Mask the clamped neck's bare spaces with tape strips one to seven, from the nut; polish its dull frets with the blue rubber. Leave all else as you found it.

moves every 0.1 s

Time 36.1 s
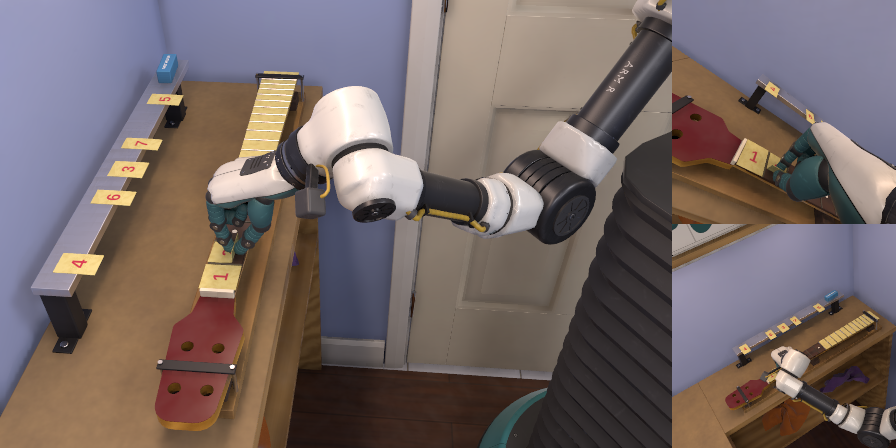C541 R471636398484599503403484518000t516540624i517552625m507544568r490541561l478540555e570633415

R497503500498500483500
R499502500499500489500
hold
hold
hold
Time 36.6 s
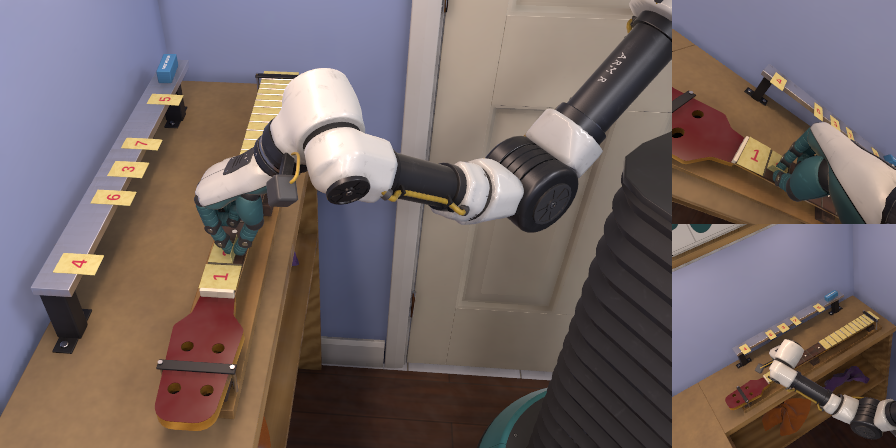C541 R471636398497600502402497518000t516540624i517552625m507544568r490541561l478540555e563627415

R500502500500500496500t501507498i501493498
R499502500499500492500t502510497i502490497m500500498r500501498l500501498
R499503500499500491500m500500497r500501497
R500504500499500493500t502511496l501501498
R501504499500500496500t501511496m500500497r500501497l500501498
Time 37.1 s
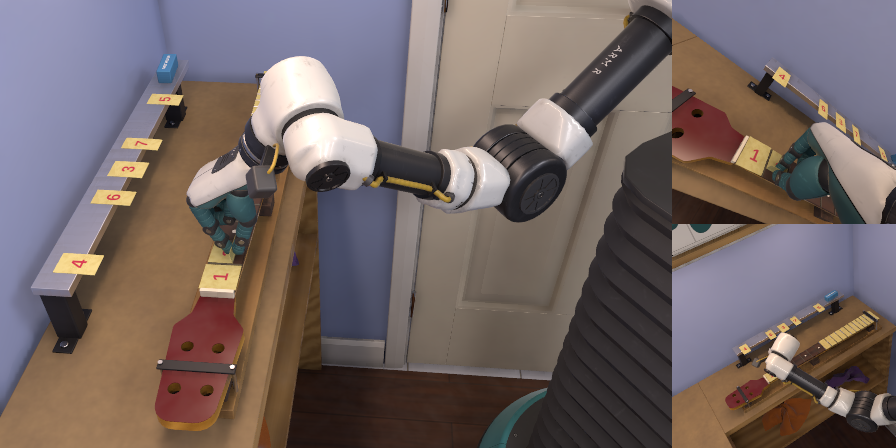C541 R471636398508600500402508518000t517540624i517551625m507544565r490542558l479541553e558623416

R501504499500500498500i501491496m500501498
Rm500501498
hold
hold
Rt500497500i500500501l501500500
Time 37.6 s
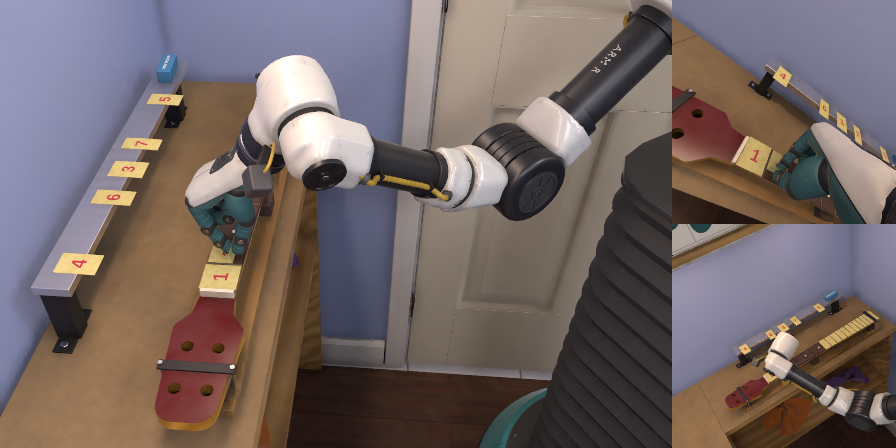C541 R471636398509600500402509518000t516540624i517551625m507545563r490543556l478542551e558623416

Rt500494501
Rt499490502
Rt499490502i500501500
Rt500490502
Rt500490501
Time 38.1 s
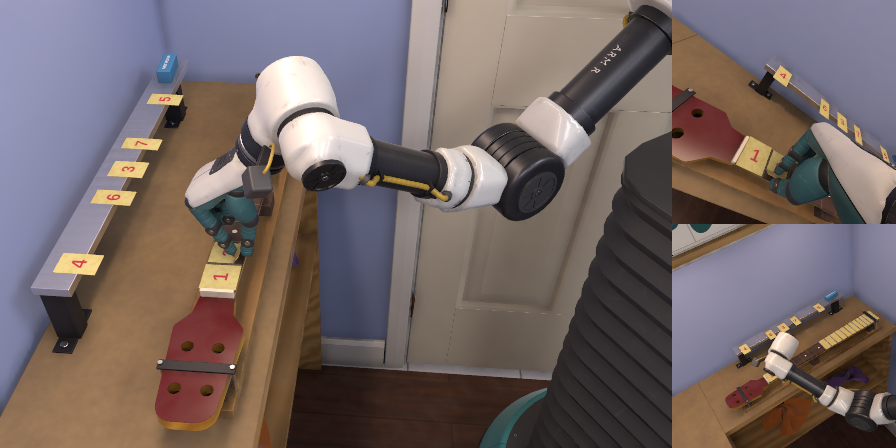C541 R470636398509600500402509518003t515528626i517548625m507545563r490543556l479542551e558623416

Rt500490501i499502501
Rt500490501
Rt501490501i500502501
Rt499490500i500501500
Rt497490499
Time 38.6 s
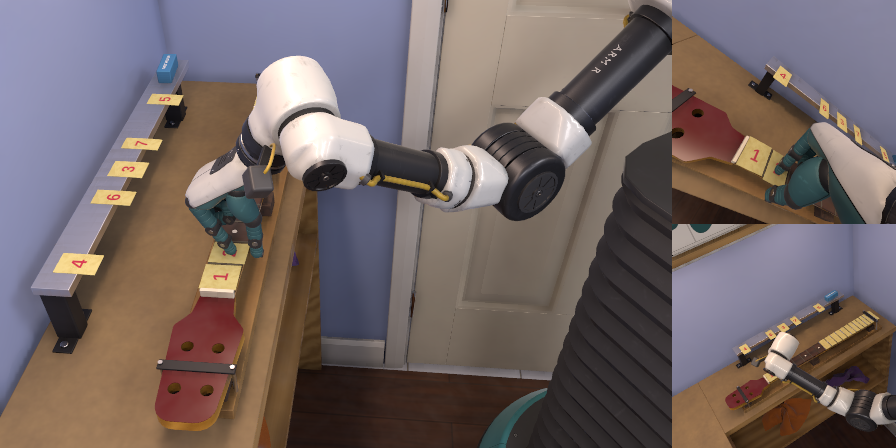C541 R471636398509600500402509518016t515515627i517548624m507545563r490543556l479542551e558623416

Rt496490499
Rt496490499
R503500500500499499500t497490498
R505498500499496499500t498490498
R506497501499494498500t498492498
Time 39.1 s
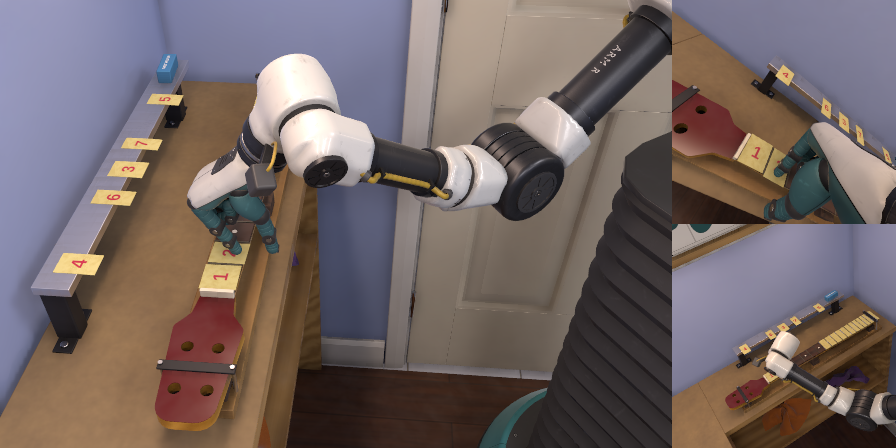C541 R472636398510599500402510515030t510500625i518545624m507545563r490543556l479542551e558623416

R506499501498493498500t499496499
R504502500499495498500t499498500
R503505500
R503504499500499500500t499499500
Rt499498500
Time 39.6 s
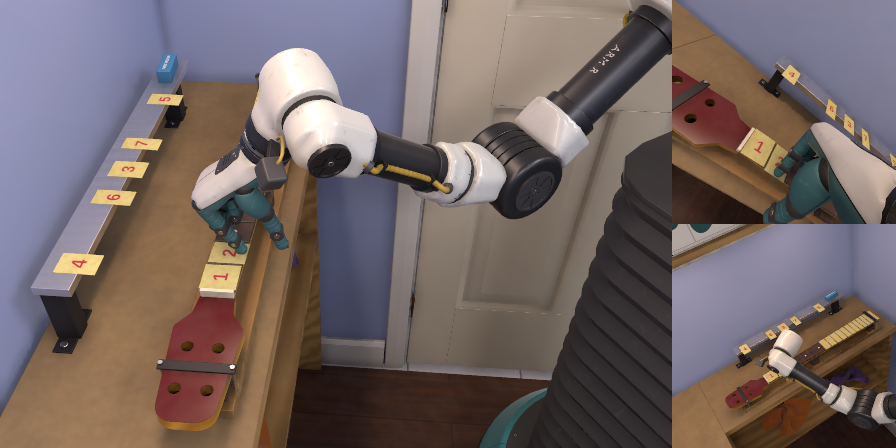C541 R473636398512599499401512509034t509496624i518545624m507545563r490543556l479542551e558624418

R501502499t500498500i500503501
R498498500
R493496500
R486496501t500499499i499503501
R484499501
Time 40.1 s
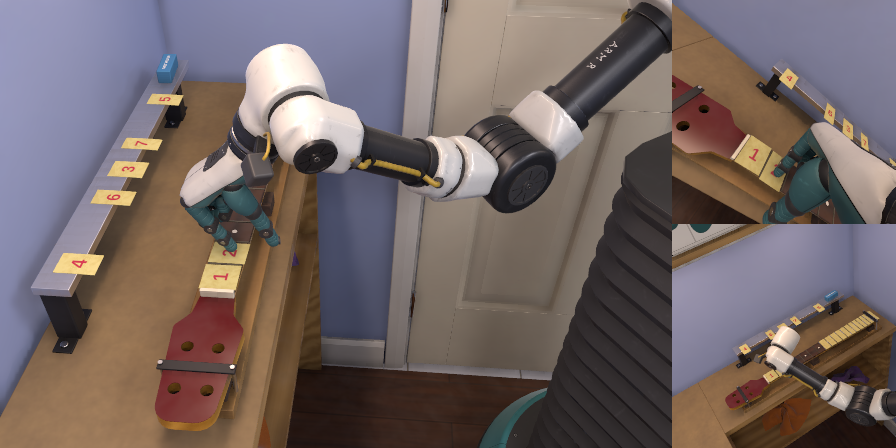C541 R469635399513599500401513509035t509494624i518545624m507545563r490543556l479542551e555621418

R486502501t500500499
R491504500
R497505500
R500504500t500500501
hold
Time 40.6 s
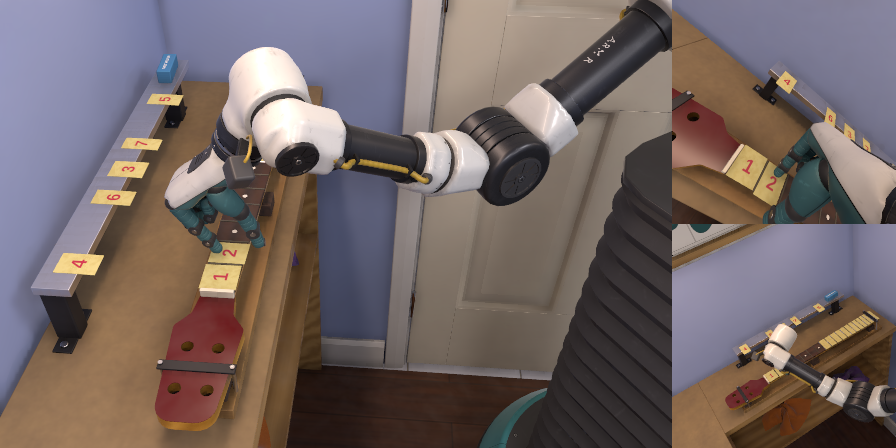C541 R465636399512599499401512509036t509494624i518545623m507545563r490543556l479542551e553619418

R502501500
R502496500t500501500
R502489499t500500499
R503481499
R503482499
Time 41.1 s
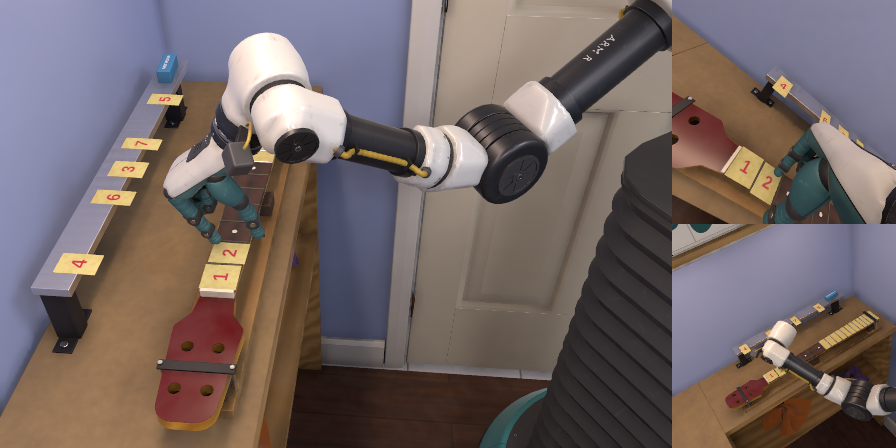C541 R466631399513599499401513509036t509495624i518546624m507545563r490543556l479542551e552617418

R502490500
Rt500500501
hold
hold
R502500499t500501500
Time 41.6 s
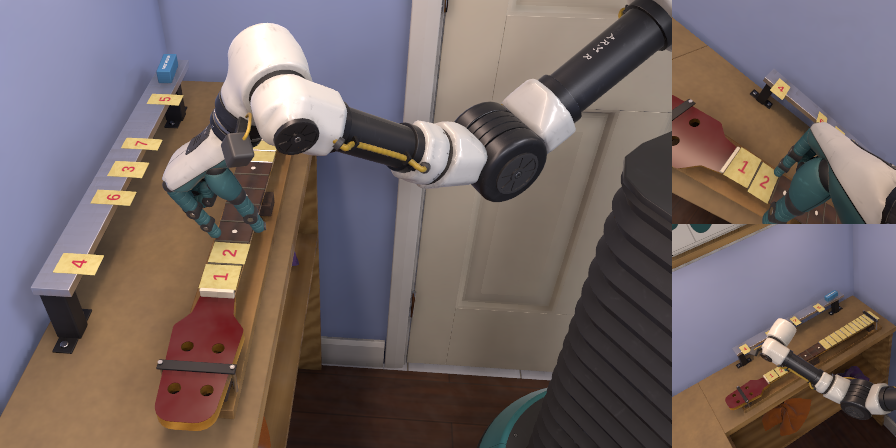C541 R466630399513599499401513509036t509494624i518546624m507545563r490543556l479542551e552616417

hold
R502499499
R502499499
hold
hold
hold
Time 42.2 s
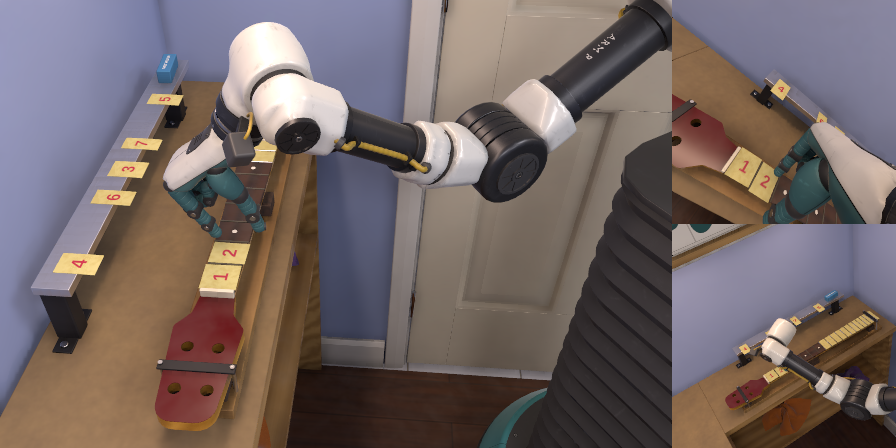C541 R466630399513599499401513509036t509495624i518546624m507545563r490543556l479542551e552616417

R500497505500500505500t506511500i498519501m500499511r500498510l500497508
R498494511501500511500
R497493517501500516500t505510500l500498507
R495491519502500519500t501510500
R494491520502500521500t500513500
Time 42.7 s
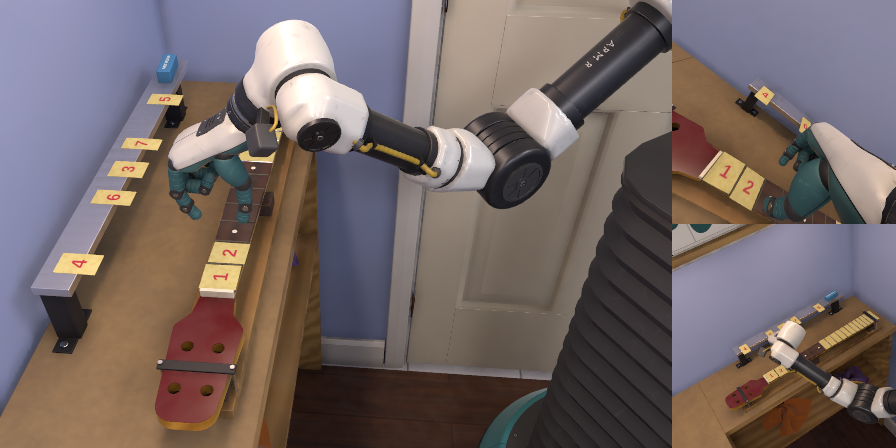C541 R463627405493600501401493509031t515507624i516564625m507544574r490541566l478539559e556623422

R494492521502500521500t500515500
R494494521501500520500t500514500
R493495521501500520500i499502501
R491496521502500521500t501509498i501490498m500500499r500500499l500500499
R491497520502500521500t500504500i500499500m499500500r500499500l501500500
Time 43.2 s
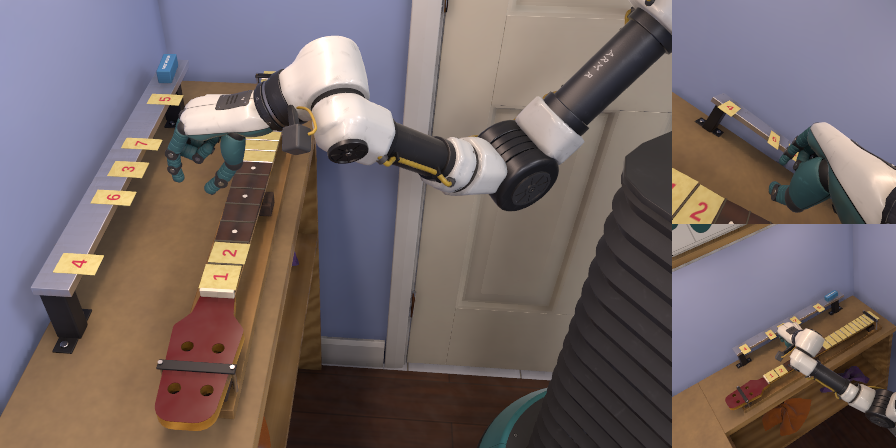C541 R458623415458591504410458508013t515526624i515564625m507544574r490541566l478539559e563634434

R490499520502501521500t501511497i502490497m500500499r500500499l500500499
R489501520502501521500t502522493i503482493m500500497r500500497l501501498
R487505519502500521500t500499501i499505501m500500501r499500500l500500501
R487507518501500520500r500500501l500500501
R489508513501500517500m500500502r500500502
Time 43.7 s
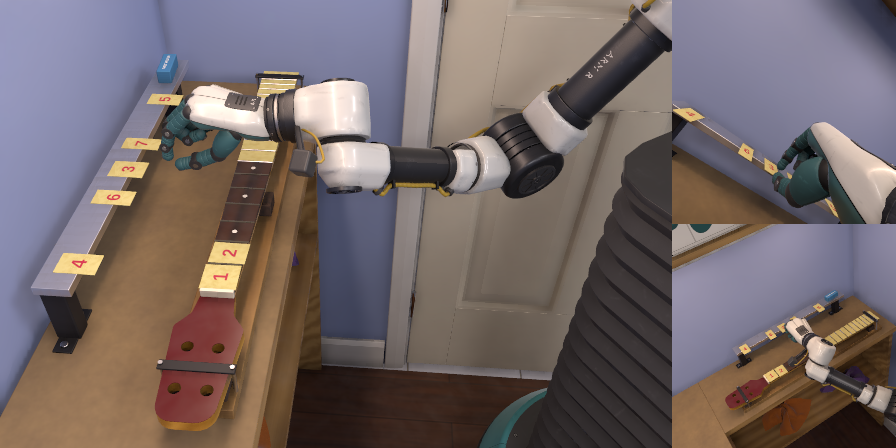C541 R450623426429570507430429507004t516533624i516560624m506544574r490540565l479539559e570639448

R492507508501500513500
R496505503501499507500
hold
hold
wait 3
R500501500
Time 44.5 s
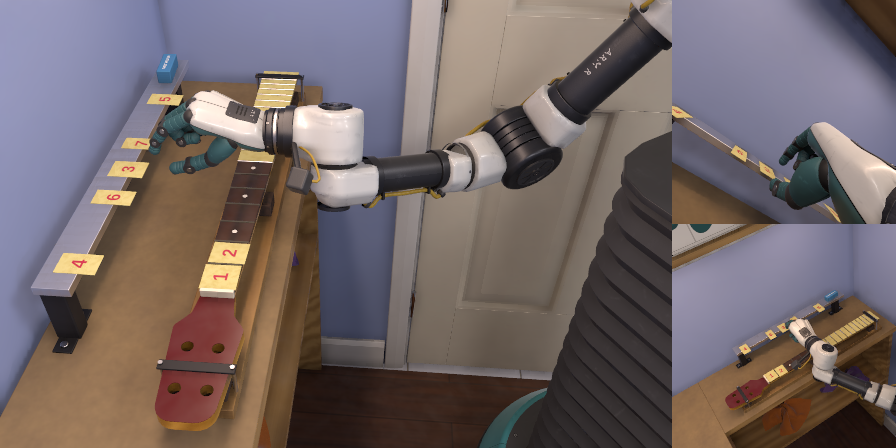C541 R448624428421561507439421505011t515529625i515565625m506544574r490540566l479539559e571639452

hold
R500500500
hold
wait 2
R496506500
R490512500
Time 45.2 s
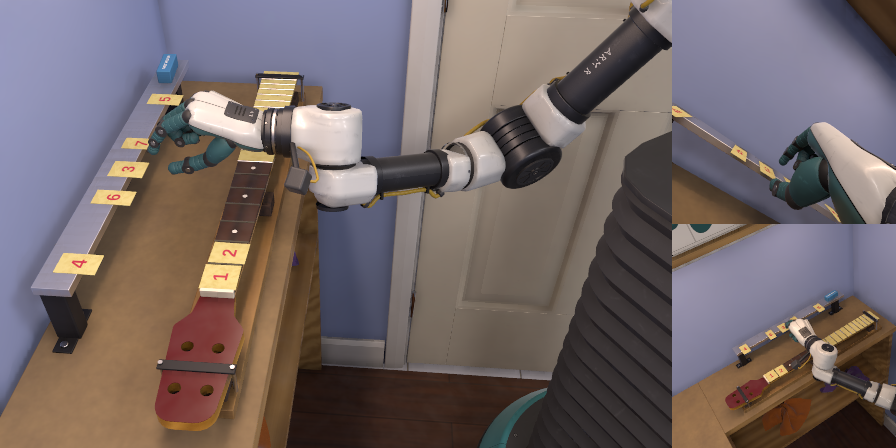C541 R447625428421561507439421505011t515529625i515565625m506544574r490540566l479539559e570639452

R486512501
R486508501
R487505501
R490503500
R493501500
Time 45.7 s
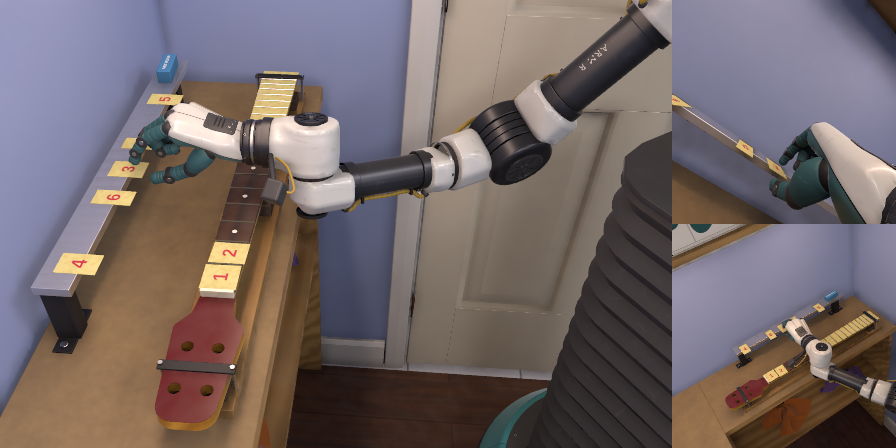C541 R440629429422562507439421505011t515529625i515565625m506544574r490540566l479539559e566636451

R496500500
hold
hold
hold
Rt499506499i500496500
hold
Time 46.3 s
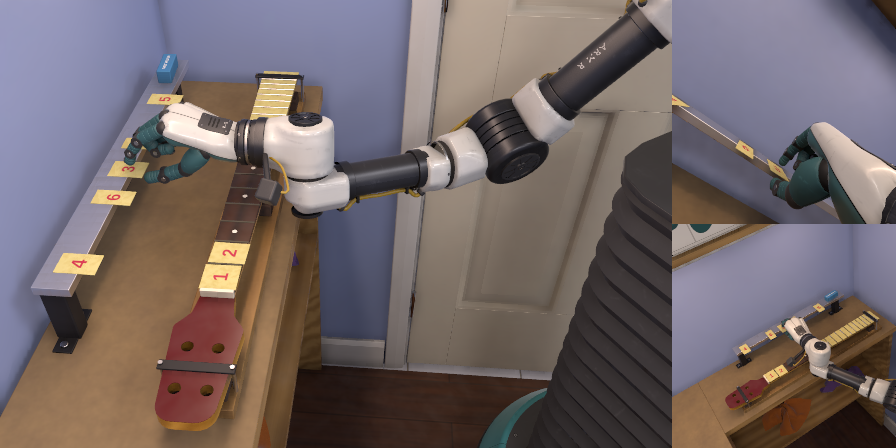C541 R438629429421562507439421505009t515530625i515564625m506544574r490540566l479539559e565635450

Rt500506500i500496500
Rt500504500i500496500
Rt500503500i500496500
Rt500504500i500495500
Rt500504500i500495500
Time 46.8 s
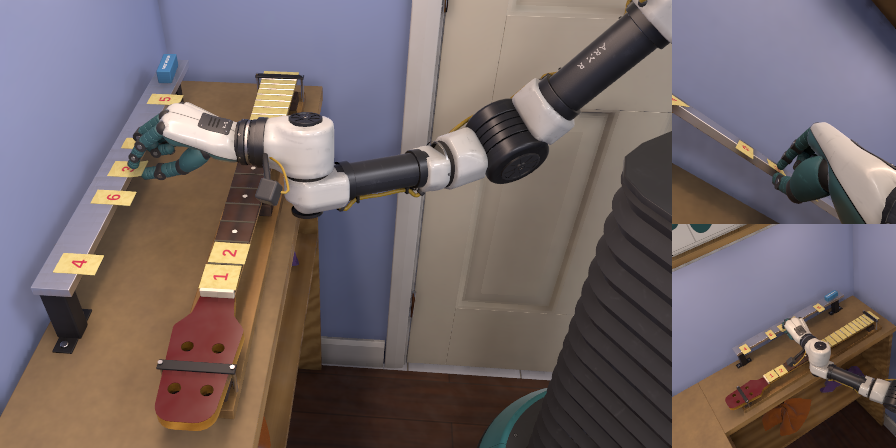C541 R438629429421562507439421505000t515537624i516557625m506544574r490540566l479539559e565635450

Rt500504500i500495500
Rt500504500i501495500
Rt500501499i500498499
Rt501503499i501495498m500500498r500500498l500500499
Ri501496498m500500497r500500497l501500497
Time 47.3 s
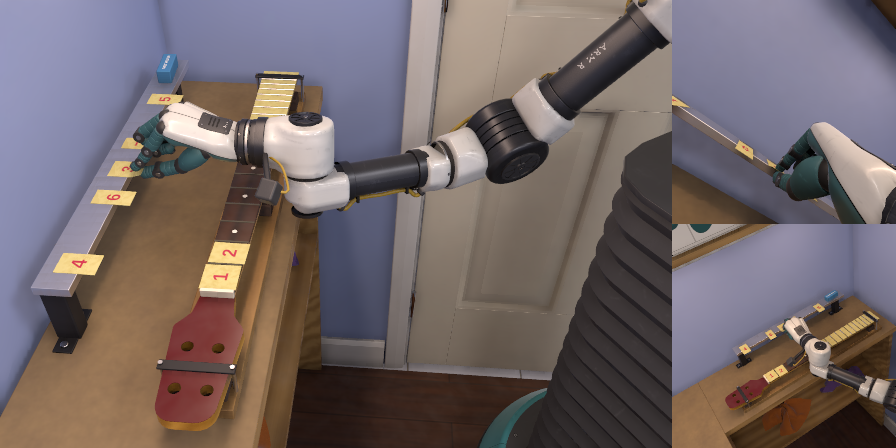C541 R438629429421561507439421505000t515539624i516553626m506544574r490540566l478539559e565635450

R500499500t501505498m500500497
R499497500i500499499m500500497r500500497
R499494500i500499499m500500497l500501498
R498492499r500501498
R497490499i500500499
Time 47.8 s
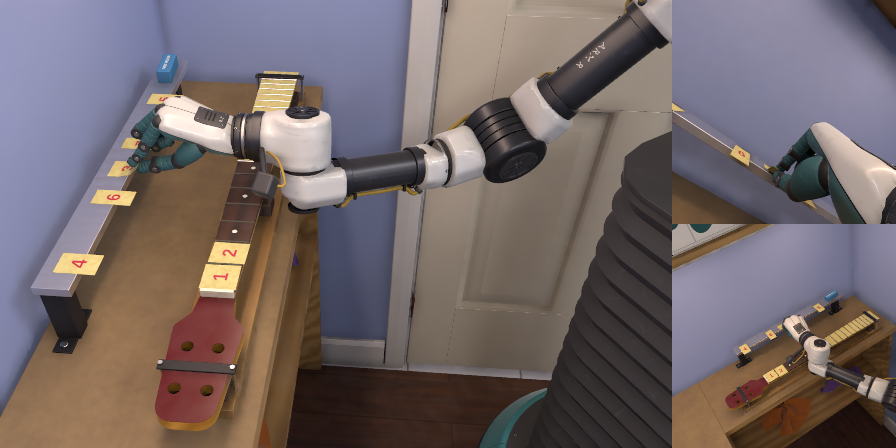C541 R437626429421562507439421505000t515539624i517551625m506544569r490541561l479540555e564634450

R497490500i500500499
R496490500
R496490500
R497489500
R500487500
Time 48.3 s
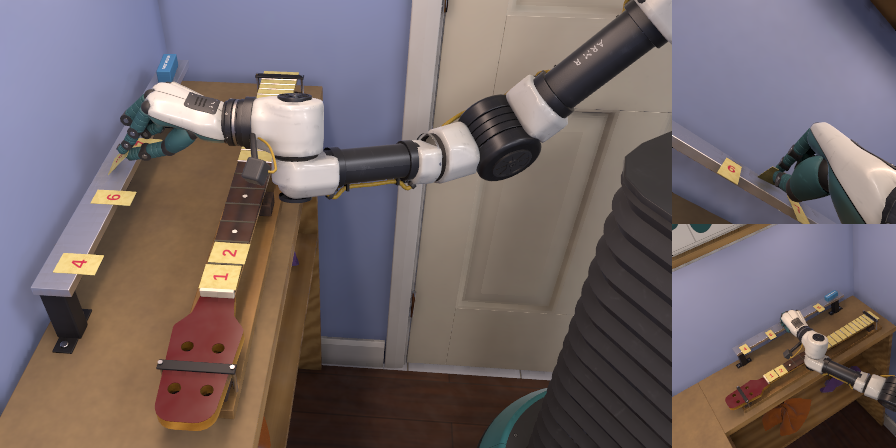C541 R435621429422562507439421505000t515539624i517551625m506544568r490541561l479540555e561632448

R502487500
R504491499
R504494499
hold
R502499499
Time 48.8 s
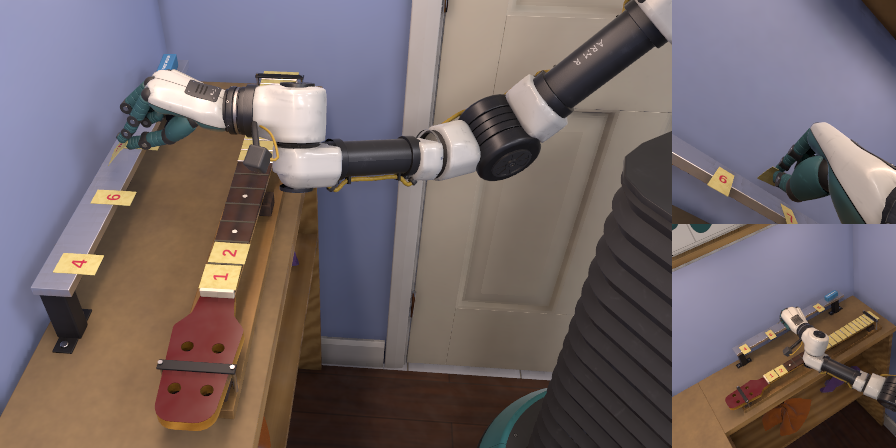C541 R436618429421562507439421505000t515539624i517551625m506544568r490541561l479540555e561632448

hold
hold
R514499494499501499500
R527499487498502497500
R538499479498502495500
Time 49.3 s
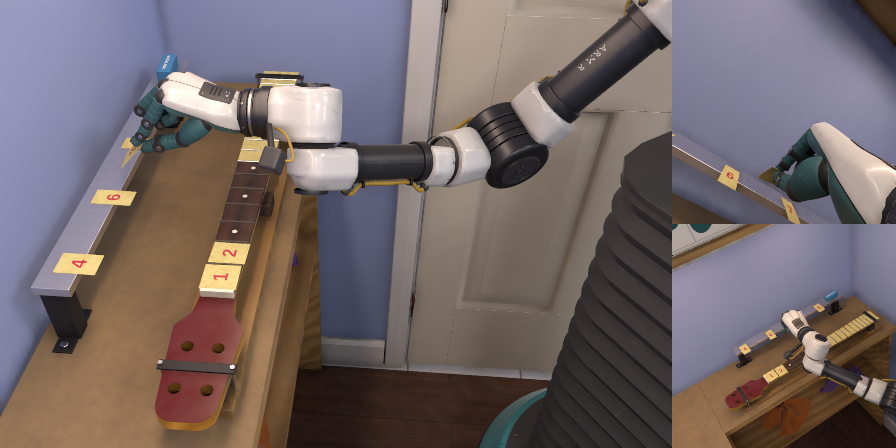C541 R441617427423563507437422507000t515539624i517551625m506544568r490541561l479540555e564635447

R543501474497502493500
R545505471497503493500
R544509470497503493500
R542516471498503493500
R537521473498502493500
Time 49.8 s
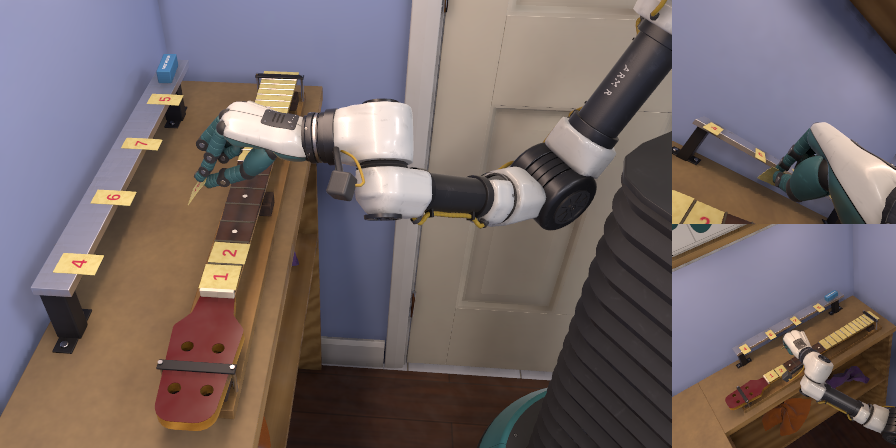C541 R465622412432573507428432514000t515539624i517551625m506544568r490541561l479540555e578643433

R526522481498502495500
R514518490498501497500
R505511497499500498500
R502506499
hold
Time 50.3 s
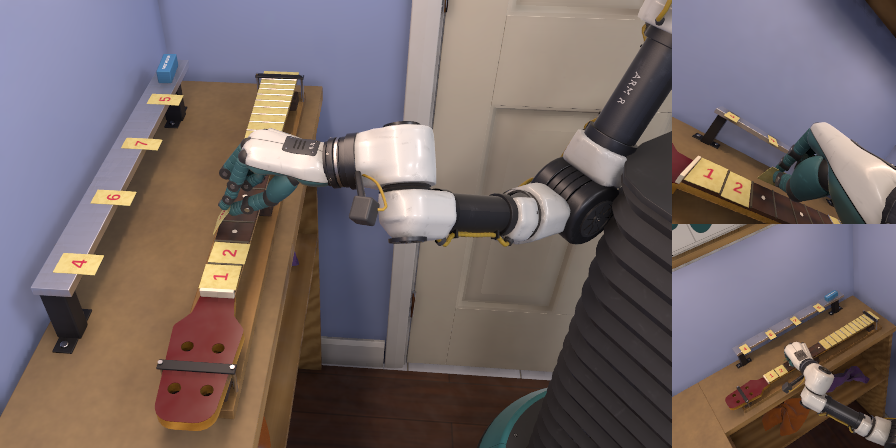C541 R470628408435576506426435516000t515539624i517551625m506544568r490541561l479540555e585645428

hold
hold
R501502499500502499500
R500504500499503498500
R500504500499502493500
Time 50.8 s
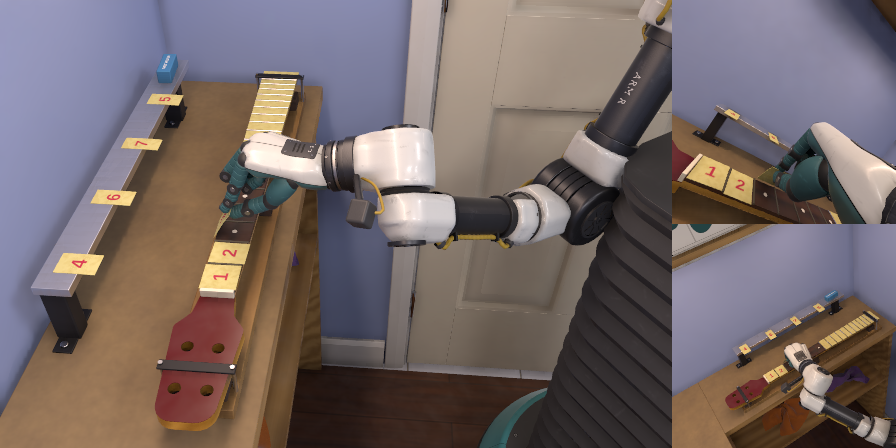C541 R470629408437578507425437519000t515539624i517551625m506544568r490541561l479540555e585644428

R500503500499500488500
R502502499498500487500
R504505499499500487500
R504505499499500486500
R503506499499500484500
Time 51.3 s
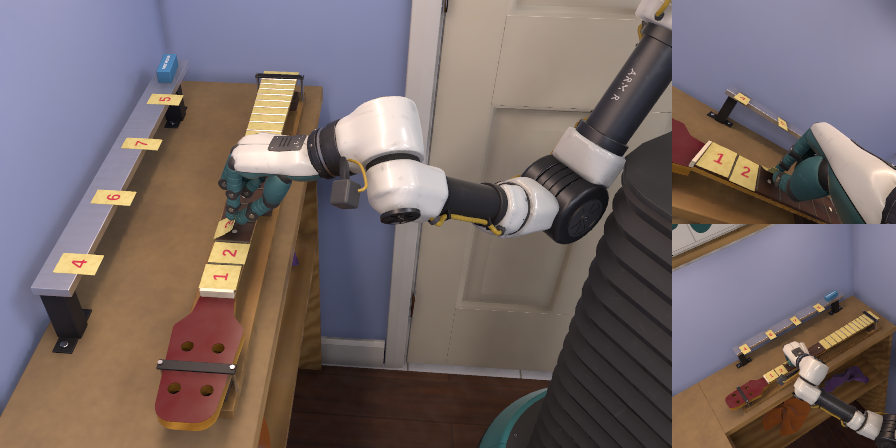C541 R471632408457590505412457520000t515539624i517551625m506544568r490541561l479540555e579641425

R501506499498500483500
R500506499498500482500
R499505500499500483500
R498505500499500483500
R497504500498500483500
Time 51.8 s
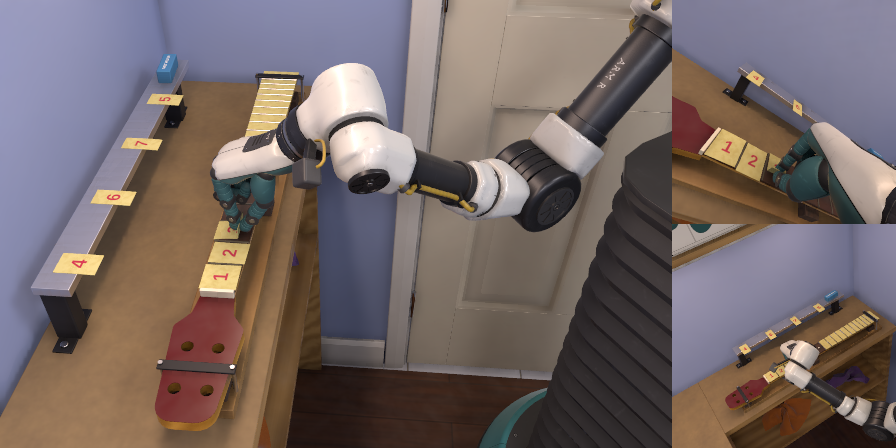C541 R472635408486599502403486521000t515539624i517551625m506544568r490541561l479540555e568634423

R497502500498500484500
R499501500499500489500
hold
hold
hold
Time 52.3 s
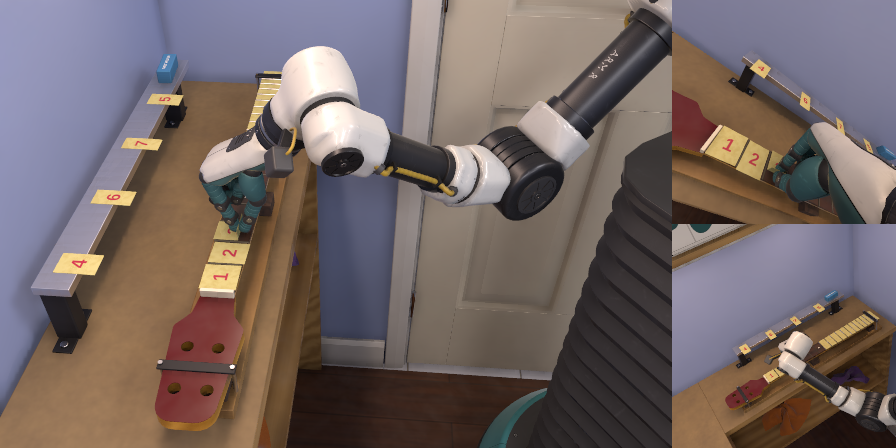C541 R471636408499600501402499521000t515539624i517551625m506544568r490541561l479540555e561629423

hold
hold
R500501499500500497500t501509497i501497498m500500499r500500499
R500501500500500494500t501512496i501494497m500500497r499501498l500501498
R499502500499500493500i501494497r500500497
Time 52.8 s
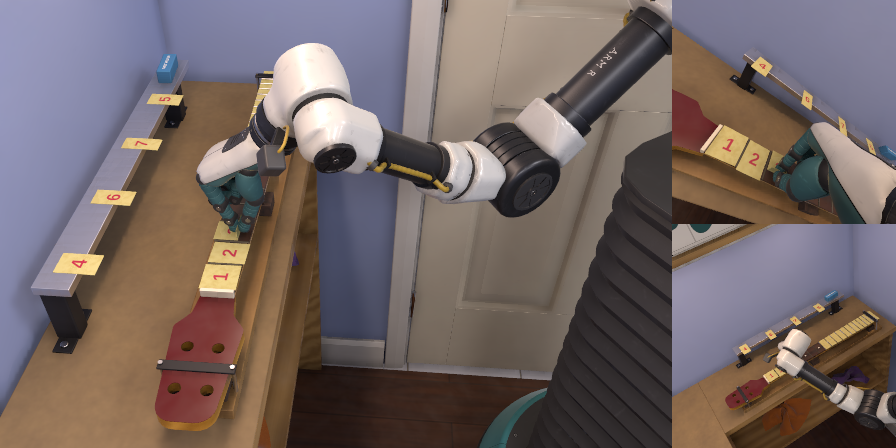C541 R471636408504600501402504521000t515540624i517550625m506544567r490542560l478541554e559628423

R500502500499500494500t501515496i501490497m500500497r500501497l500501498
Rt502515496m500501497l500501498
R501502500r500501498
Rt502513496i502488496l500500498
hold
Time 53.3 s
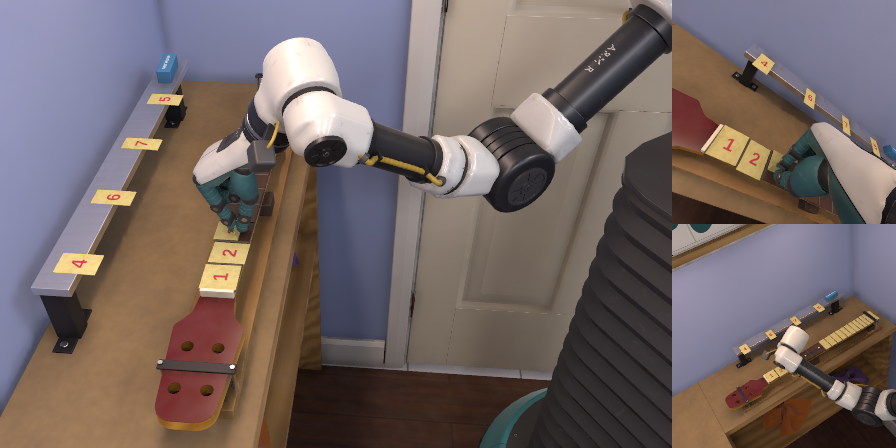C541 R471636408508600500403508521000t515542624i517552626m506545563r490542557l478542551e557626423

hold
Rt501497500i500501500l501501500
Rt500491501i500501500
Rt499490502
Rt499490502
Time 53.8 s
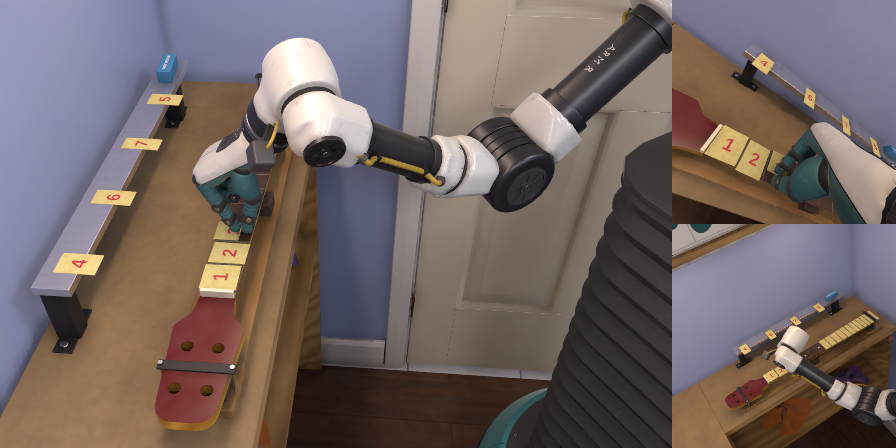C541 R471636408509600500403508521000t515533626i517549625m506545563r490542556l479542551e557626423

Rt500490501
Rt500490501
Rt500490501
Rt500490501
Rt499490500
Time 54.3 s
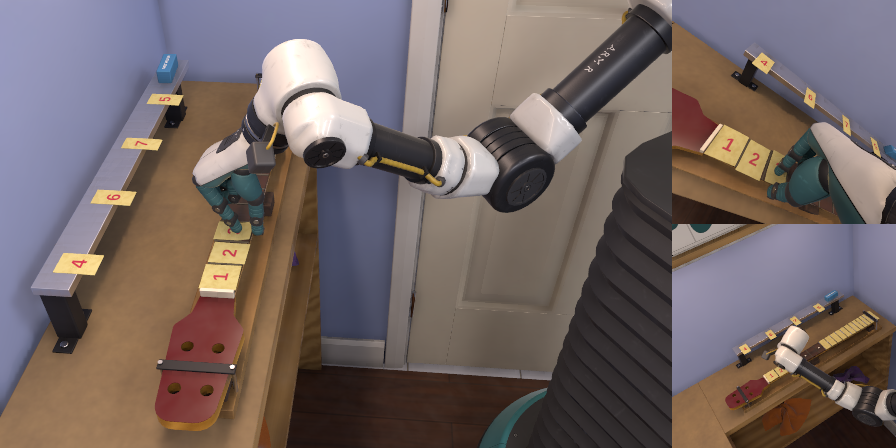C541 R471636408508600500403508521011t514520627i517548624m506545563r490542556l479542551e557626423

Rt497490499
Rt496490499
Rt496490499
Rt497492499
R503500499500498499500t498494499
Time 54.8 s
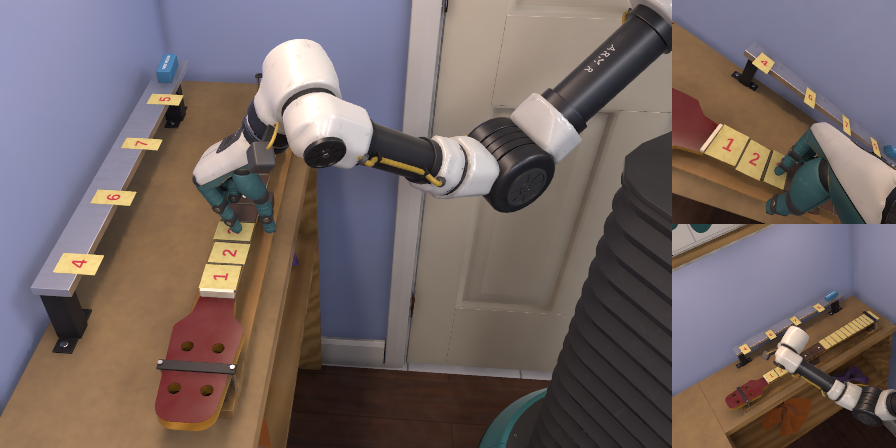C541 R471636408509600500403508521025t510506626i517548624m506545563r490542556l479542551e557626423

R505498499499495498500t499495499
R507498499499493498500
R509499500499492498500t499496499
R509502499499493498500t499495499
R506504499
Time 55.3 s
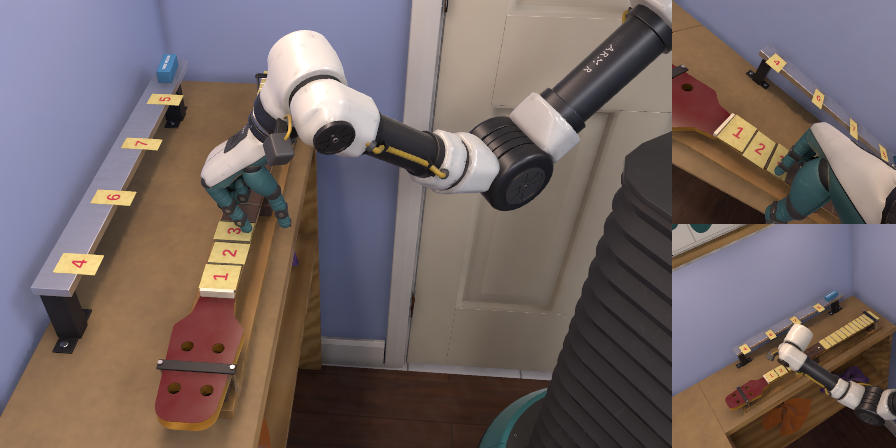C541 R474636408512599499401512509032t508499625i517548624m506545563r490542556l479542551e558627426

R504505500t500496499
hold
R501502500t500497500i499503501
R498498500t500499500
R492496500500500500500t500499500
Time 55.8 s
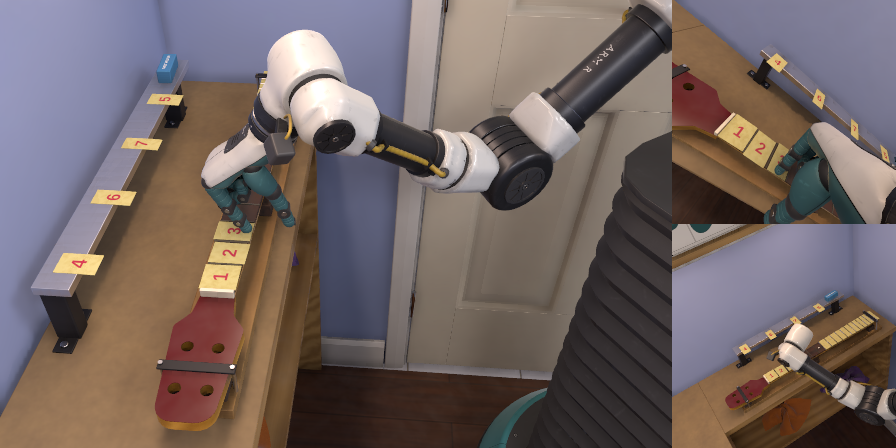C541 R474636408512599499401512509037t508496624i517550625m506545563r490542556l479542551e558627426

R484496501
R482499502
R485502501
R491504500
R497505500
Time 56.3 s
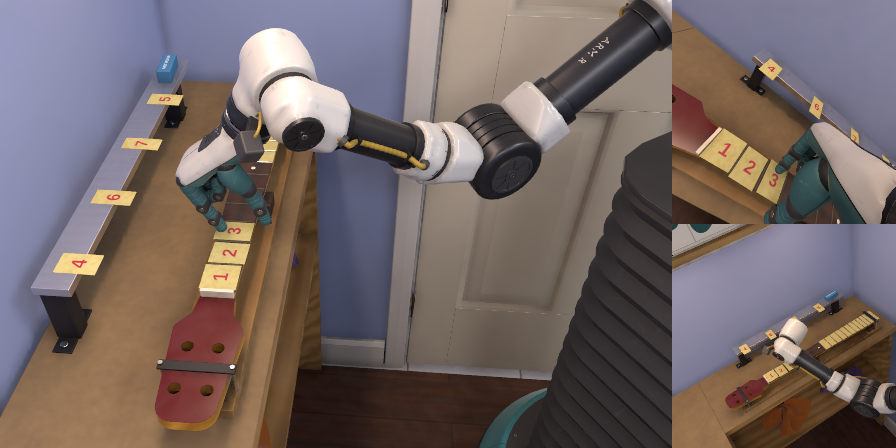C541 R467636408512599499401512509037t508495624i517550625m506545563r490542556l479542551e553622426

R500505500
Ri500501500
R502502500
R502497499
R503490499
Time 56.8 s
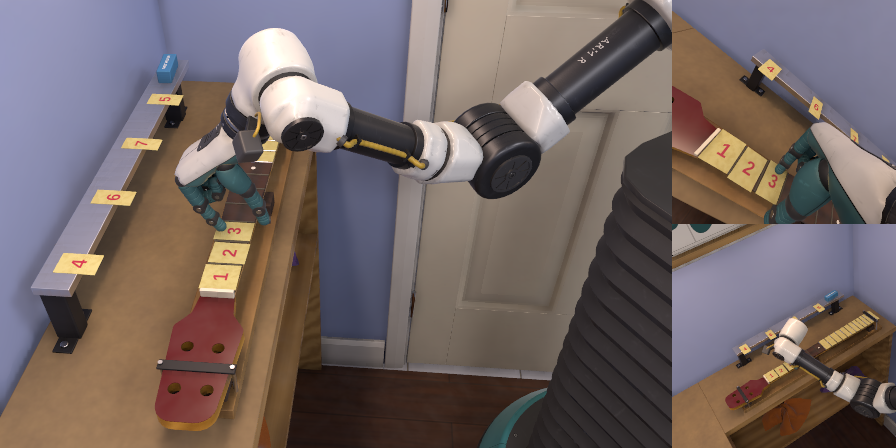C541 R466635408512599499401512509037t508495624i517550625m506545563r490542556l479542551e553622426

R503481499
R503482500
R502490500
hold
hold
hold
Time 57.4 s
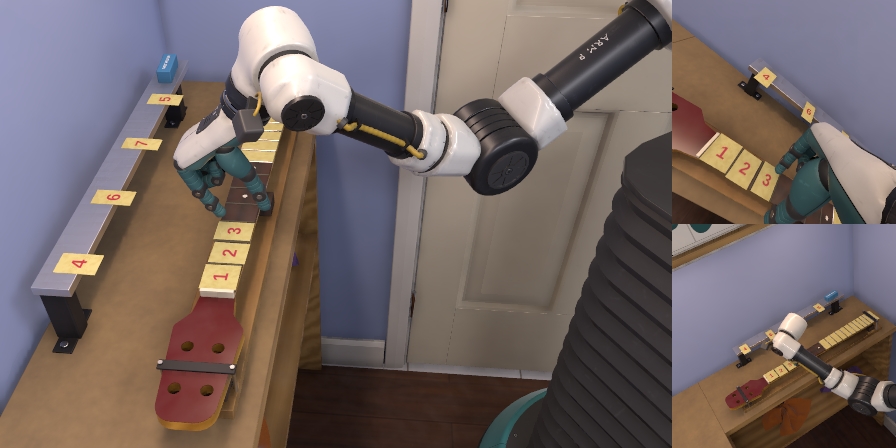C541 R467630408512599499401512509037t508495624i517550625m506545563r490542556l479542551e552620425

R499497494500500505500t507511500i498514500m500499511r500498510l500497509
R496494489501500511500
R494492484502500516500t506510500
R492492482502500519500t502512500
R490492481501500520500t501514500
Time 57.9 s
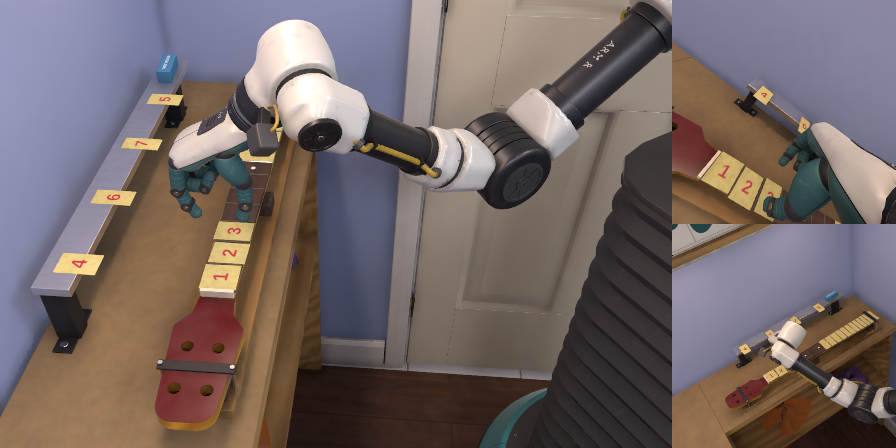C541 R464627404496600501400496509032t515507624i515563625m507544574r490540566l479539560e556623420

R490493481501500520500t500515500
R489493481502500521500t500513500
R489494480502500521500t500503500i501497500
R488496481502500521500t501514497i502485496m500499498r500500498l500500498
R487498482502500521500t500504500i500501500m500499500r499500500l500499500
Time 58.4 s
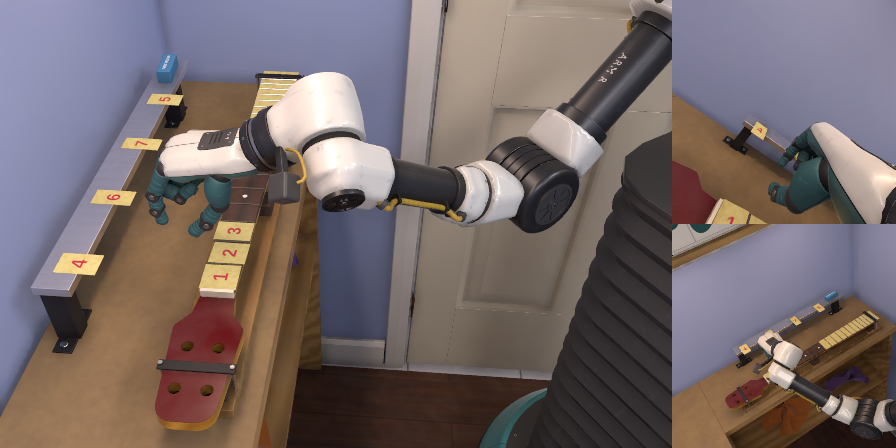C541 R456623394458591504410458508011t515525624i516559624m507544574r490540566l479539559e564628415

R486500482502500521500
R486501483501500521500t499498501r500500501
R485505484501500521500l501500500
R485508485502500520500
R487509488502500517500
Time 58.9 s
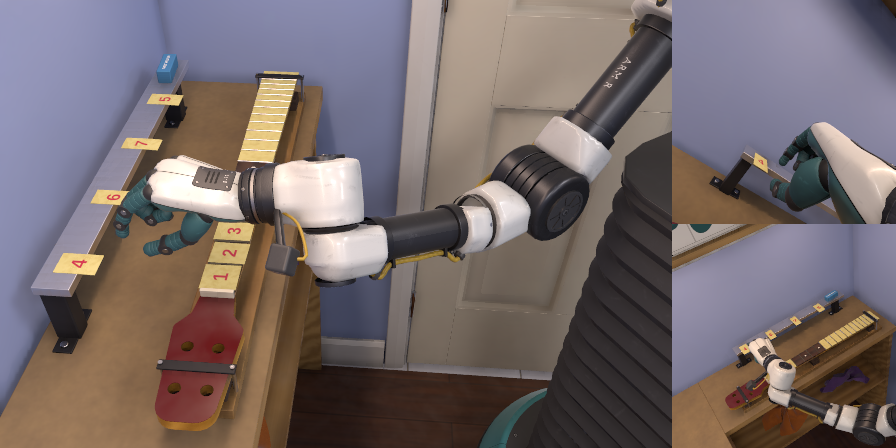C541 R447622385429570507430429507010t515528624i515564625m507543574r490540566l479539560e566630414

R490509492501499512500
R495506496500499507500
hold
R501501500
hold
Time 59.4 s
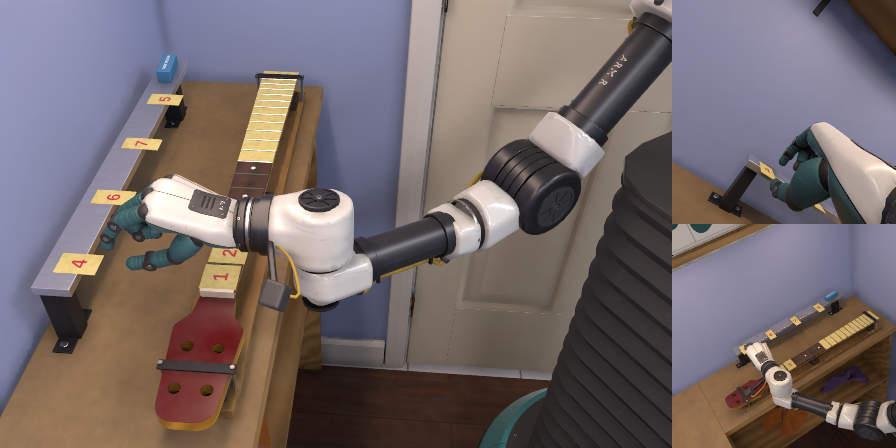C541 R443624383422562507439421505010t515529624i515564625m507543574r490540566l479539560e565629417

hold
R496506501
R490513501
R486514502
R486510501
